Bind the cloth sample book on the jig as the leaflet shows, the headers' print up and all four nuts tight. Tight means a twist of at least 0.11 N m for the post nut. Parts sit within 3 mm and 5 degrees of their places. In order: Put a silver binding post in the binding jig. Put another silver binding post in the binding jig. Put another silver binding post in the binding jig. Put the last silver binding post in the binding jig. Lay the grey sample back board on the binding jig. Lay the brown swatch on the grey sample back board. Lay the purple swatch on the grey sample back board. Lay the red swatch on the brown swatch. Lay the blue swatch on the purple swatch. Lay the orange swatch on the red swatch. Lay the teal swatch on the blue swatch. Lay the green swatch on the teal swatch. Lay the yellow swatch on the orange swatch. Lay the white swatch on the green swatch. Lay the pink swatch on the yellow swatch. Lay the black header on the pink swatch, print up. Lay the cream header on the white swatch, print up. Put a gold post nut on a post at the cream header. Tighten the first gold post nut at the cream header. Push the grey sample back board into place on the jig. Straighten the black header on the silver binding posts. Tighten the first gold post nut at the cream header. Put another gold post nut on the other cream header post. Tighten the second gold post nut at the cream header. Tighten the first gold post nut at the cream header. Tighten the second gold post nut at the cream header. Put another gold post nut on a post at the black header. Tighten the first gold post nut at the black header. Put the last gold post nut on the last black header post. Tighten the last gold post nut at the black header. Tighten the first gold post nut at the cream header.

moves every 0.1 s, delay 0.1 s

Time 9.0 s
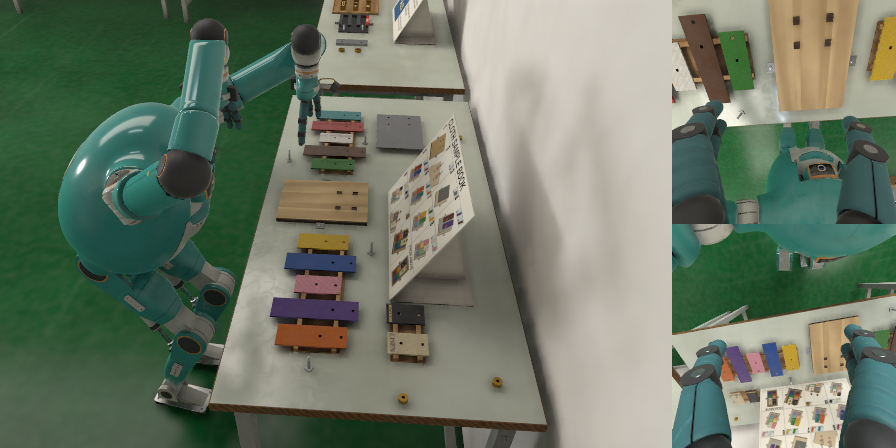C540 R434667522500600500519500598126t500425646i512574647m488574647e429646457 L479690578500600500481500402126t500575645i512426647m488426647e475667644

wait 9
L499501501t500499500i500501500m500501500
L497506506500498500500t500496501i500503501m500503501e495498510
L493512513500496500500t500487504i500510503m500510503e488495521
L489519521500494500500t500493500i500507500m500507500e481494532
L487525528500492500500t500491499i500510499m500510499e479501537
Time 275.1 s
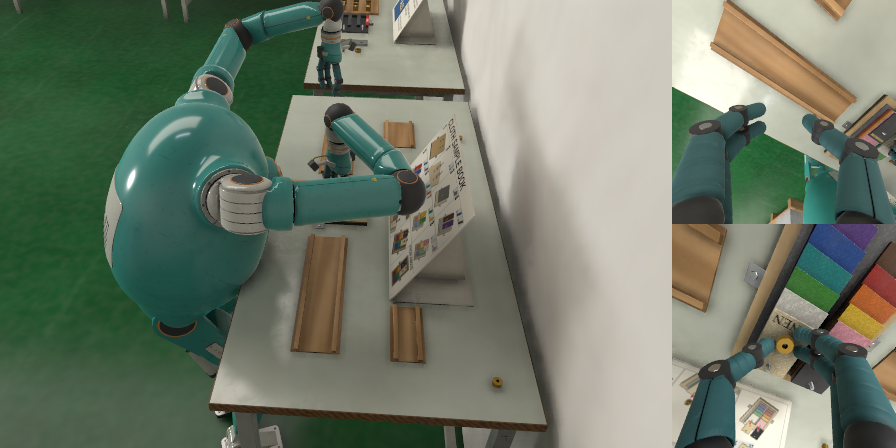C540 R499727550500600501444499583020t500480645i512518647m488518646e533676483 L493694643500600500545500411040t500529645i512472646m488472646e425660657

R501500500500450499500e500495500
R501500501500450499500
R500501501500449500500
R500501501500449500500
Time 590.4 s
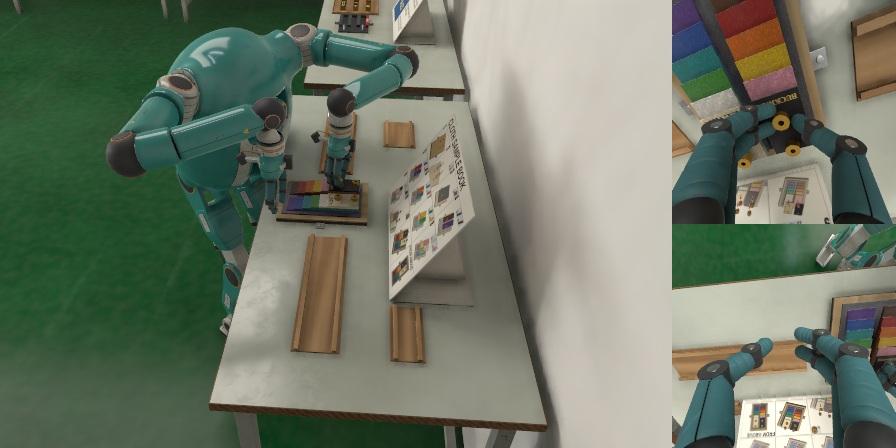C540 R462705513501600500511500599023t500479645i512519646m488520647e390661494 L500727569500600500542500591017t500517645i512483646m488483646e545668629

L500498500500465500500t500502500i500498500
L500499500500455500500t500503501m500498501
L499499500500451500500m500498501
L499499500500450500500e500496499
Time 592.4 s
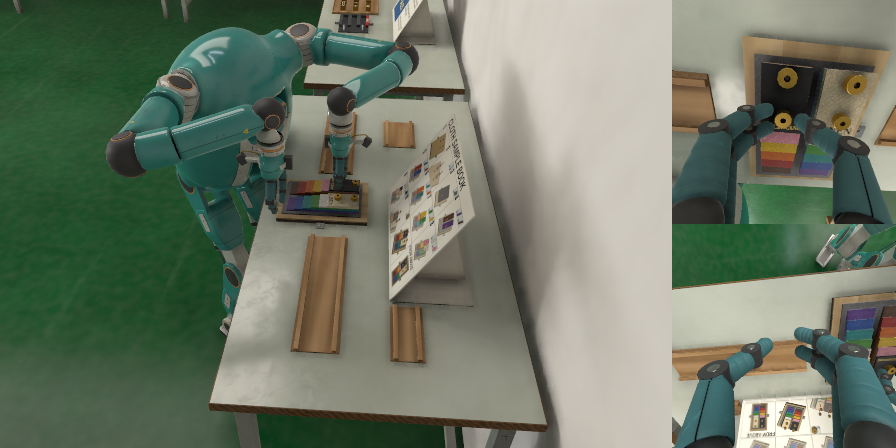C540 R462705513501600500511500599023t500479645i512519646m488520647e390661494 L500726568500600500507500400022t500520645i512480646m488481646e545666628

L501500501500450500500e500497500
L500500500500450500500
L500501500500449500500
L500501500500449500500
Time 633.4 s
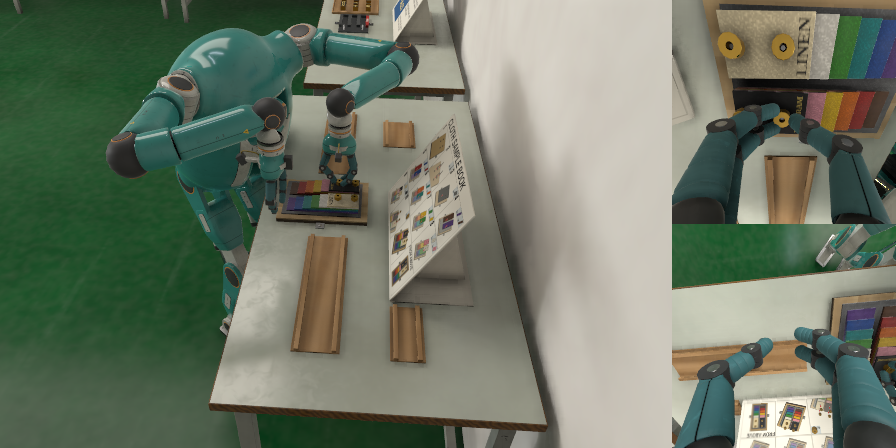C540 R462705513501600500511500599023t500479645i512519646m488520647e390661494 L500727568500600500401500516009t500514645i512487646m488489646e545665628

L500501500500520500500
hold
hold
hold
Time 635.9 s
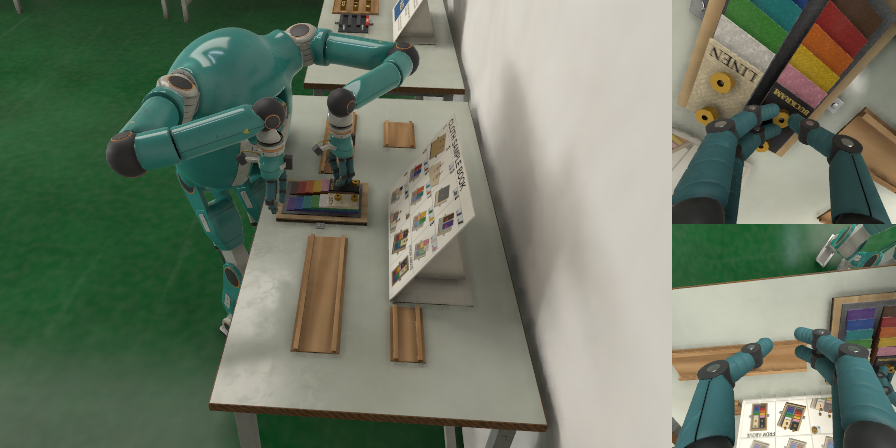C540 R462705513501600500511500599023t500479645i512519646m488520647e390661494 L500727569499600500455500589007t500513644i512487646m488490646e545666629

L500500500501509500500
hold
hold
L500500500500506500500
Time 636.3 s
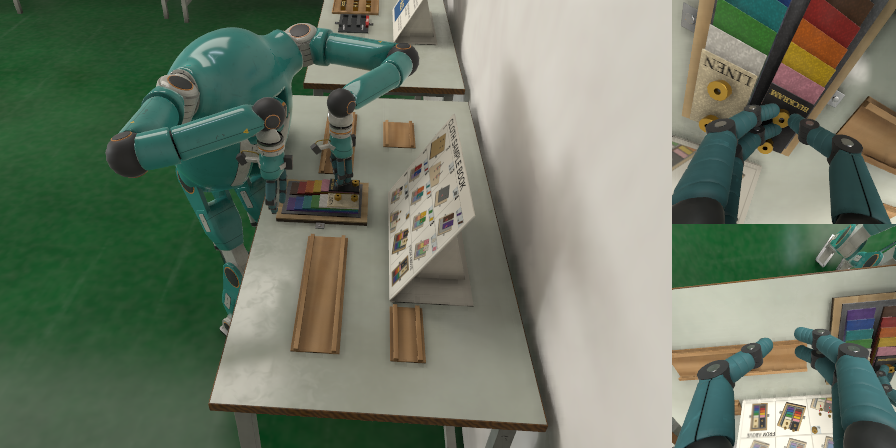C540 R462705513501600500511500599023t500479645i512519646m488520647e390661494 L500727569500600500464499593007t500513644i512487646m488490646e545666629

L500500499500512500500
L500500499500514500500
L500500499500513500500
L500500499500508500500
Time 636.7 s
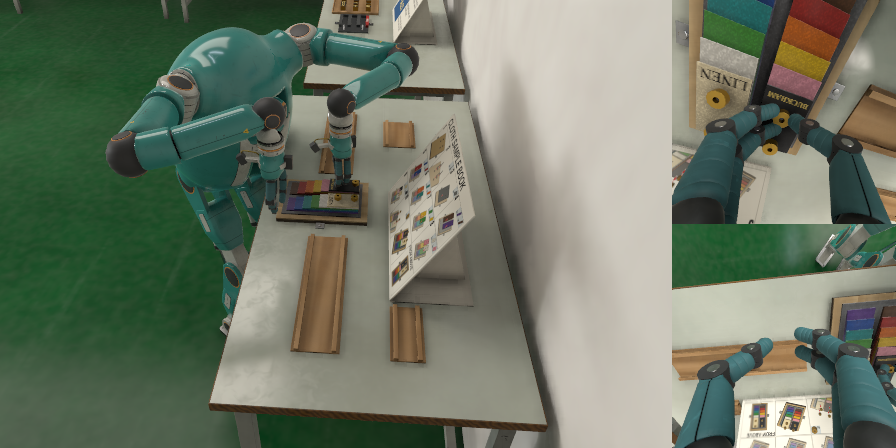C540 R462705513501600500511500599023t500479645i512519646m488520647e390661494 L500727569500600500480500598007t500513644i512487646m488490646e545666629

hold
hold
L500500500500506500500
L500500500500512500500
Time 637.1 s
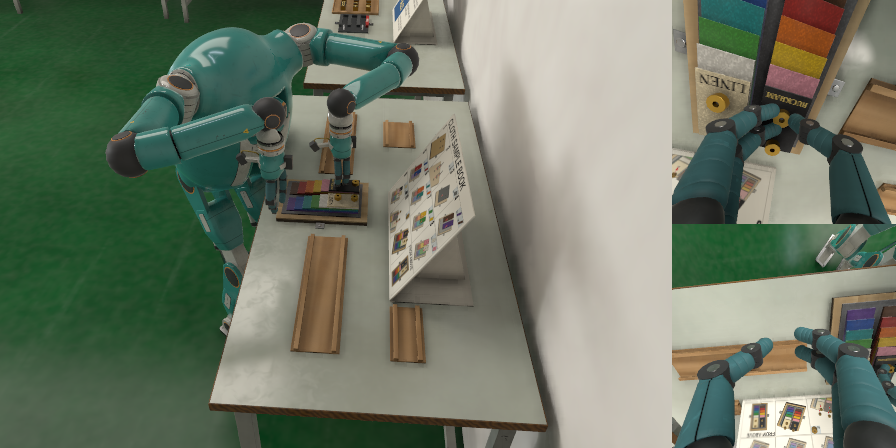C540 R462705513501600500511500599023t500479645i512519646m488520647e390661494 L500727569500600500485500599007t500513644i512487646m488490645e545666629

L499500499500514500500
L499500499500513500500
L499500499500508500500
hold
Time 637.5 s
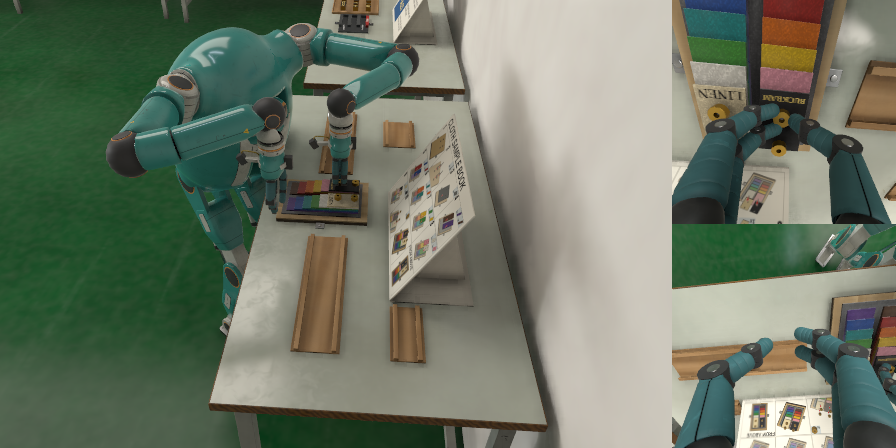C540 R462705513501600500511500599023t500479645i512519646m488520647e390661494 L501727569500600500504500600007t500513644i512487646m488491645e545667628

hold
L499500500i500517493m500511496
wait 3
L499500500500501501500
hold
L499501500500505500500
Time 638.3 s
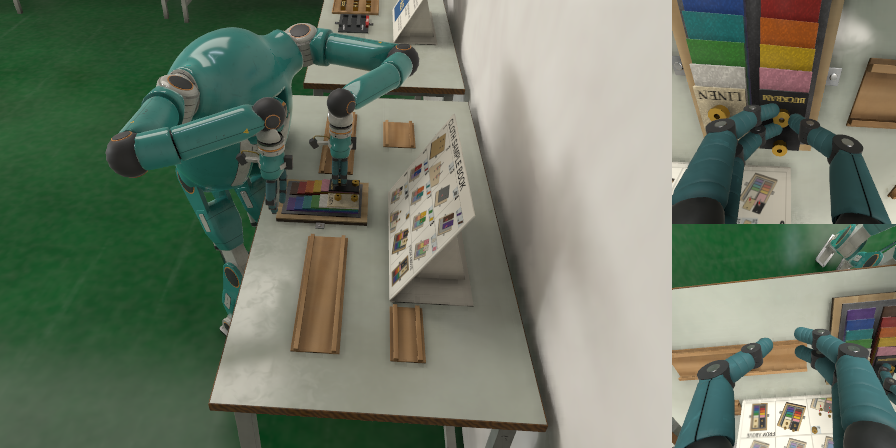C540 R462705513501600500511500599023t500479645i512519646m488520647e390661494 L501727569500600500505500600007t500513644i512487646m488491646e545667629

L499501500500509500500e500497499
L499501500500511500500
L499501500500512500500
L498501500500508500500i500519492m500508496
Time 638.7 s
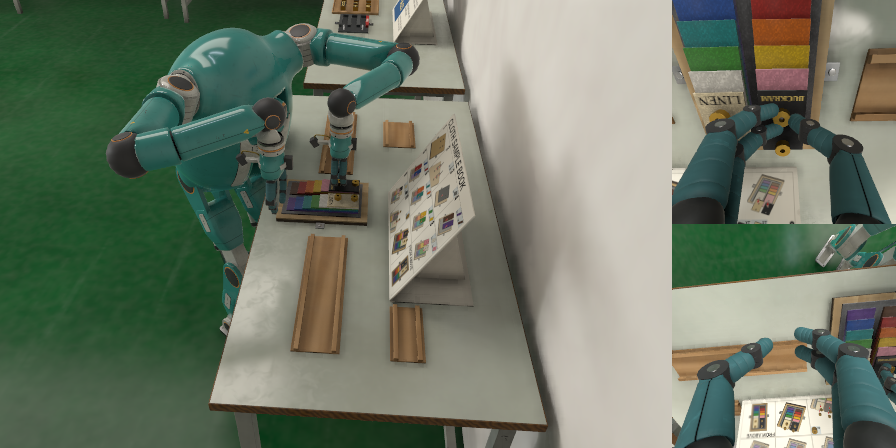C540 R462705513501600500511500599023t500479645i512519646m488520647e390661494 L501727569500600500516500599007t500513644i512486646m488492645e545666629

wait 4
L498500500t500489496i500511496m500503499
Lt500499500i500501500m500501500
L498499500t500501500i500499500m500499500
Lt500502500i500498500m500497500
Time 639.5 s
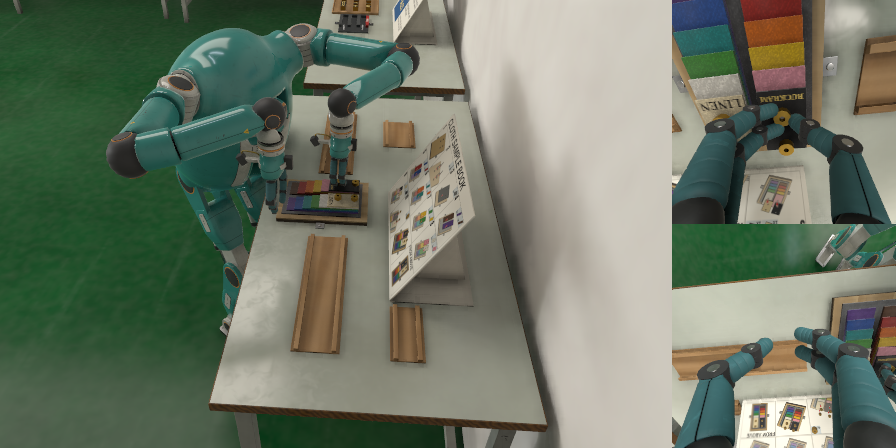C540 R462705513501600500511500599023t500479645i512519646m488520647e390661494 L501727568500600500523500597009t500515645i512485646m488493645e545666629

Lt500503500i500497500m500496500
Lt500505500i500495500m500491500
Lt500506500i500496500m500488501
Lt500503500i500498500m500488501
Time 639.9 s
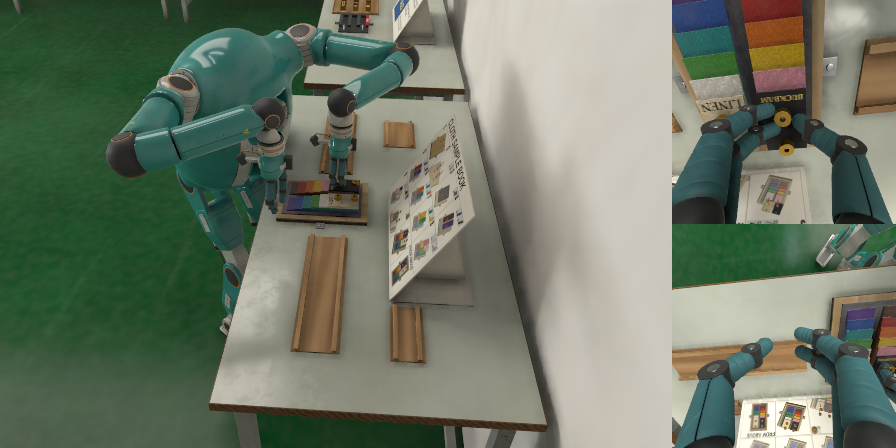C540 R462705513501600500511500599023t500479645i512519646m488520647e390661494 L501727568500600500523500597018t500519645i512481646m488487645e545666629

hold
Lm500498500
Lm500501500
L500497501
L500493501
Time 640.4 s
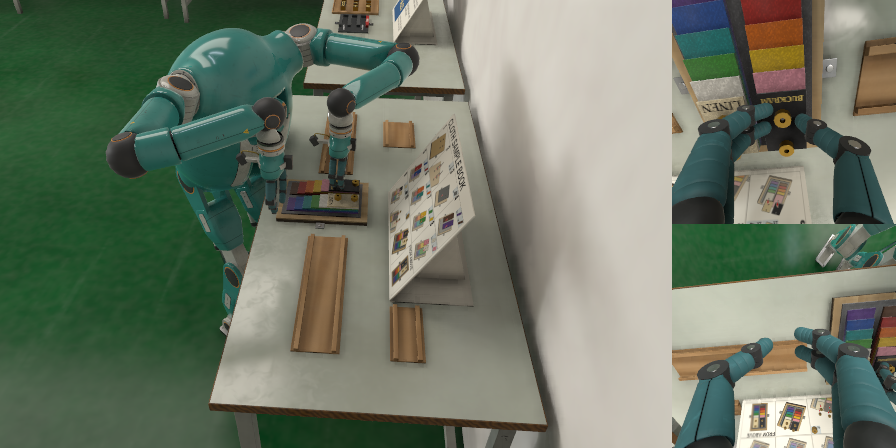C540 R462705513501600500511500599023t500479645i512519646m488520647e390661494 L500727568500600500523500597025t500521645i512480646m488478646e545666629

L501489500
L501486500t500504500i500496500m500497500
L499479501
L498474501t500505500i500495500m500496500
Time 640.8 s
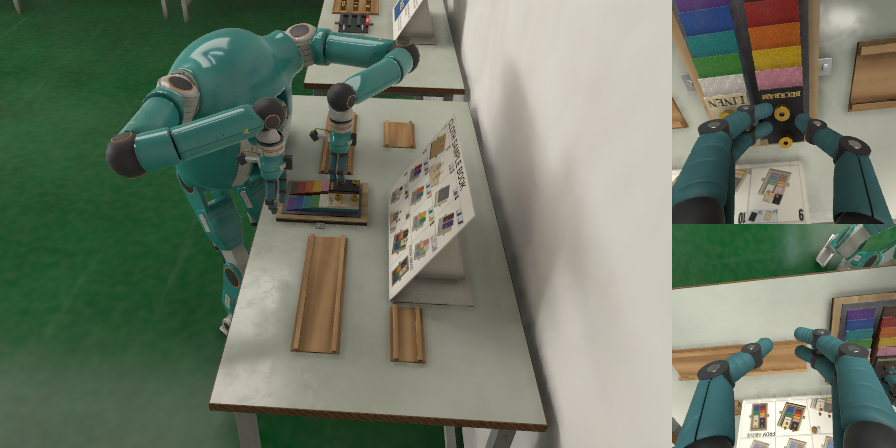C540 R462705513501600500511500599023t500479645i512519646m488520647e390661494 L501722569500600500523500597025t500522645i512479646m488479646e545663629

L497474502t500507500i500493500m500493500
L496476503t500504500i500496500m500495500
L496481503t500508500i500492500m500492500
L497486503
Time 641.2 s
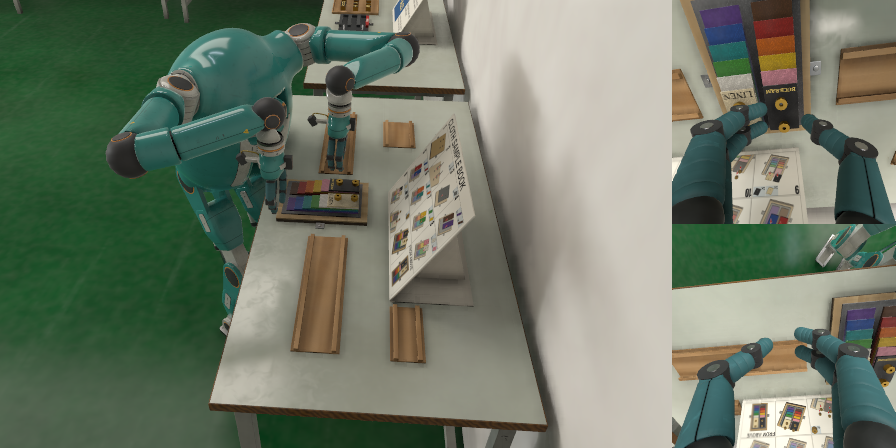C540 R462705513501600500511500599023t500479645i512519646m488520647e390661494 L499711570500600500522500597039t500529645i512473647m488473646e544658629

L498492502
hold
hold
hold
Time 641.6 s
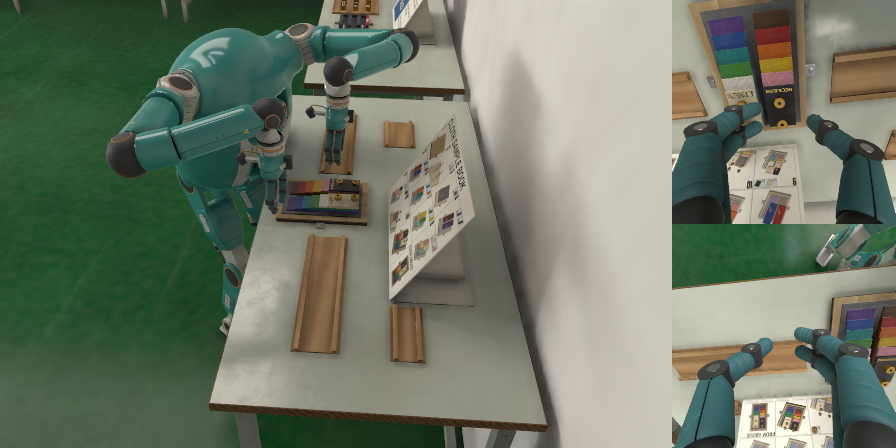C540 R462705513501600500511500599023t500479645i512519646m488520647e390661494 L498707570500600500522500597050t500534645i512467647m488468646e544655629

L501504492500493500500t500498500i500502500m500501500
L501507484500486500500t500495500i500504500m500504500
L501509481501483500500t500499500i500501500m500500501
L501510481500483500500t500496500i500503500m500503500
